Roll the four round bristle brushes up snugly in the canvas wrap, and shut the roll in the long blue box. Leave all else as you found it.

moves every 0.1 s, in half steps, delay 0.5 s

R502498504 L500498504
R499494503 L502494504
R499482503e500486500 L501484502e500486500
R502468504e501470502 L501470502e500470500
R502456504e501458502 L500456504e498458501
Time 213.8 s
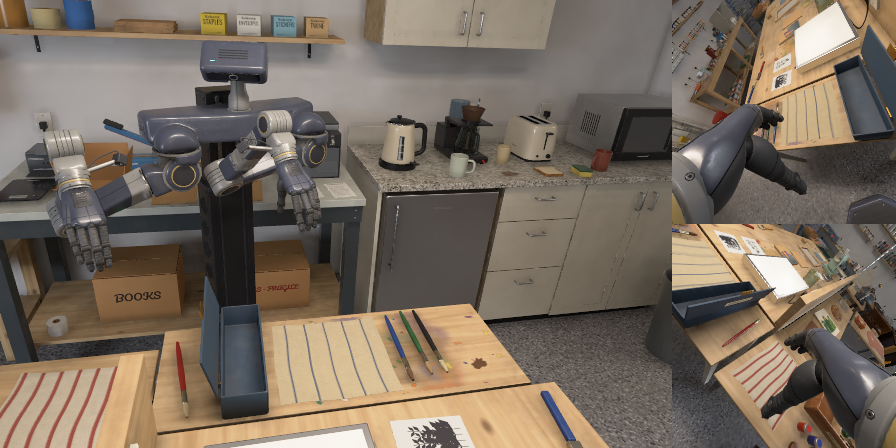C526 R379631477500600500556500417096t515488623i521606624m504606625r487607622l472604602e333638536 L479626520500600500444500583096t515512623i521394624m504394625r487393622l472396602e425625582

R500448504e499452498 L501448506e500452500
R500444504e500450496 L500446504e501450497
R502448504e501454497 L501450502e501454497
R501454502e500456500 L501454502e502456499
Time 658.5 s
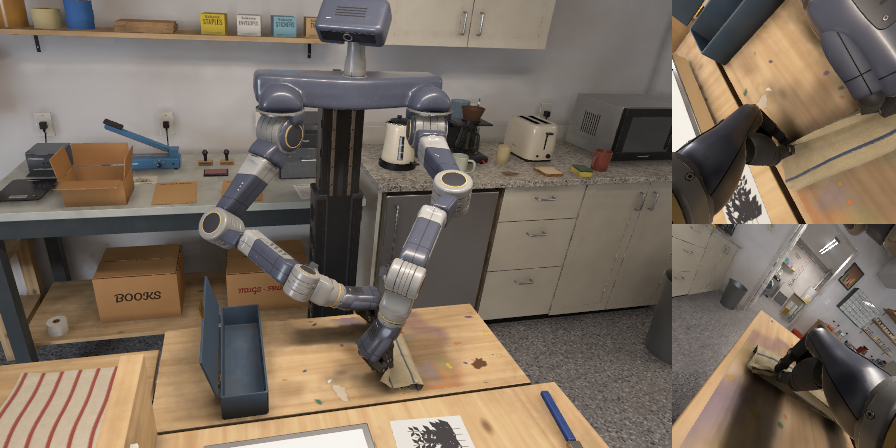C526 R534684495543590508588456517000t512539625i520549625m506545563r490543556l478542551e432642533 L537684454543590508588456517000t518459625i516448626m506455563r490457556l478458551e575604516

hold
hold
hold
hold
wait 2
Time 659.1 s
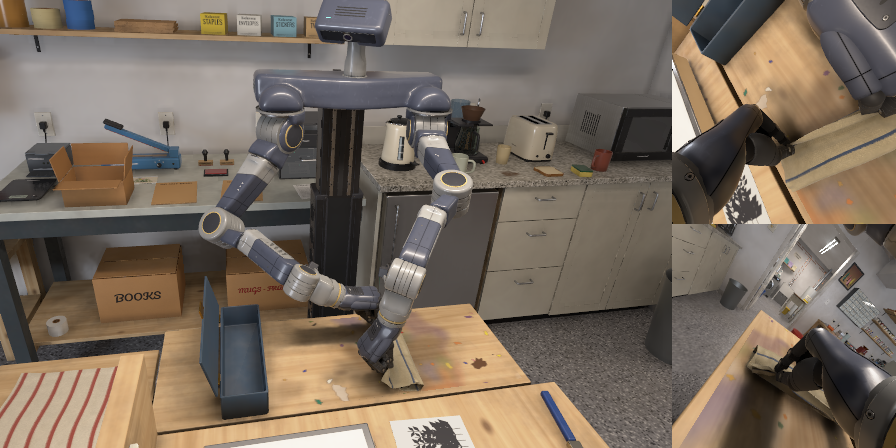C526 R534684495543590508588456517000t512539625i520549625m506545563r490543556l478542551e432642533 L537684454543590508588456517000t518459625i516448626m506455563r490457556l478458551e575604516

hold
hold
hold
hold
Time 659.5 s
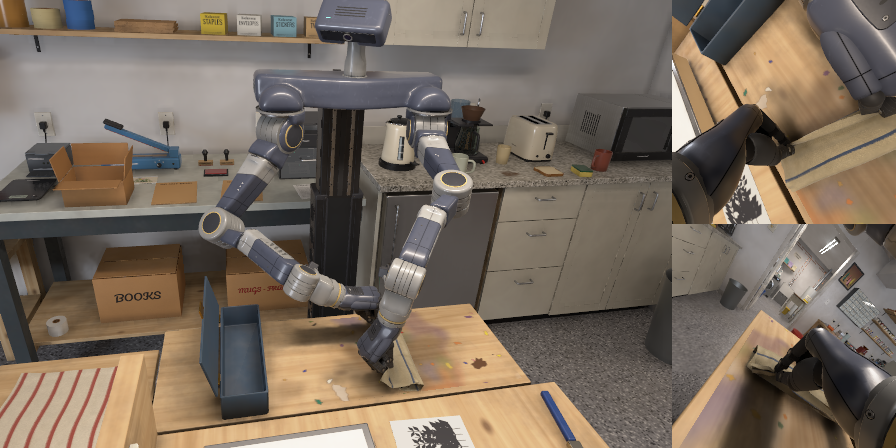C526 R534684495543590508588456517000t512539625i520549625m506545563r490543556l478542551e432642533 L537684454543590508588456517000t518459625i516448626m506455563r490457556l478458551e575604516

hold
hold
hold
hold
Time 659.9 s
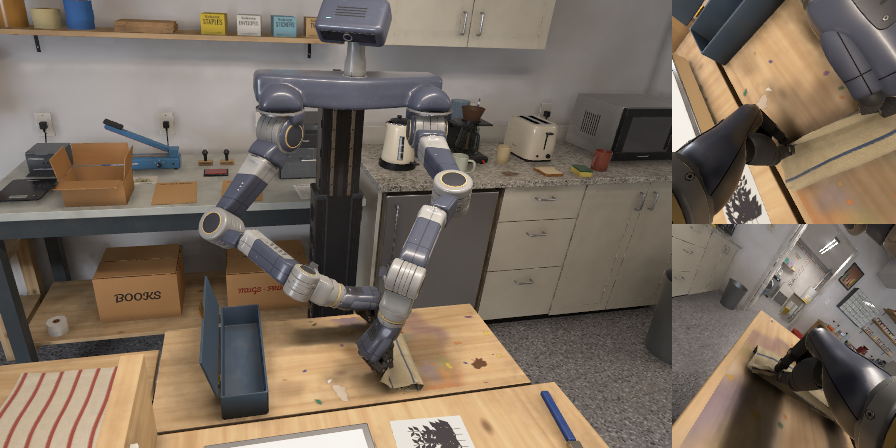C526 R534684495543590508588456517000t512539625i520549625m506545563r490543556l478542551e432642533 L537684454543590508588456517000t518459625i516448626m506455563r490457556l478458551e575604516

hold
hold
hold
hold
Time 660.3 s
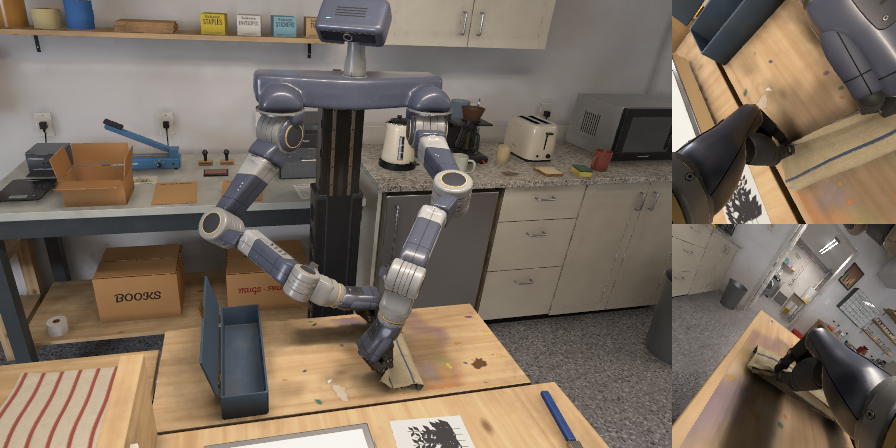C526 R534684495543590508588456517000t512539625i520549625m506545563r490543556l478542551e432642533 L537684454543590508588456517000t518459625i516448626m506455563r490457556l478458551e575604516

hold
R502502504499500507500 L505506504499500507500
R502506504497500515500e495480473 L506512503497500515500t499486495
R501506502t504512496i499491496m500500503r500499502l500499501 L506510503t498490496i501510496m500501502r500501502l500501501
R498502501t504506498i498498499m500499506r500499503l501498506 L502504504t498497498i501503499m500500506r500502505l501503503
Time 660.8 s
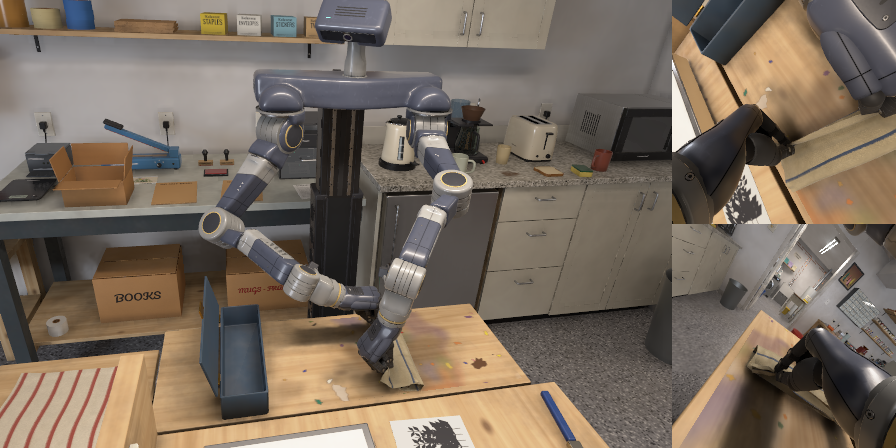C526 R534684495543590508588456517000t512539625i520549625m506545563r490543556l478542551e432642533 L537684454543590508588456517000t518459625i516448626m506455563r490457556l478458551e575604516

R495500503t504496499i497510501m500499511r500498508l501498505 L495500503t497506499i499494499m500501510r500504507l501502507
R495500503t504503499i498505501m500499508r500499505l501499507 L492498502t497503500i500497500m500501509r500502507
R495500503t505495499i496515500m500500506 L495498503t498509499i499490499m500500505r500501505l500500505
R496500500t503501500i497508499r500500502 L496498502t499504500i499495500m500500502r500499503l500500502
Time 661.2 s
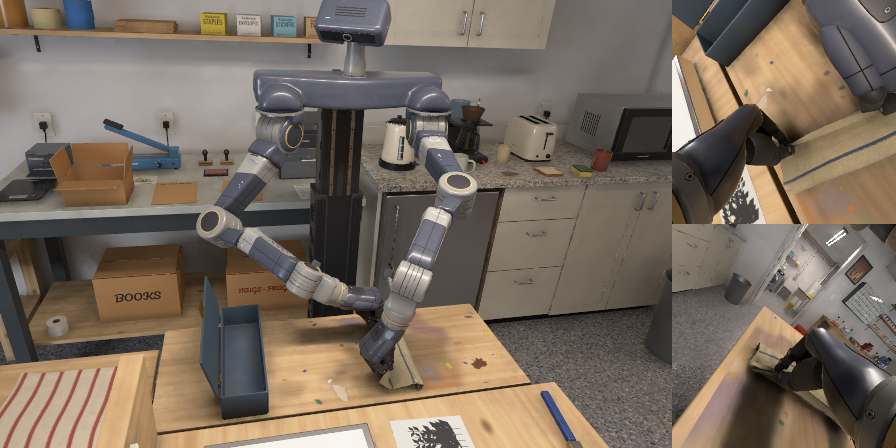C526 R534685495537593507591462517000t512539625i520549625m506545563r490543556l478542551e432640531 L537686454537593507591462518000t518459625i516448626m506455563r490457556l478458551e578606516

R496500500t502492500i496515498r500500502 L496500502t500508500i499492500r500500502l500500501
Rt500498500i499504500 Lt500504500i499496500l500500501
R496500502t499491500i499507500r500500502 L497500504t500506500i499494500
R496500502t499494500 L496500502t500503500i500497500
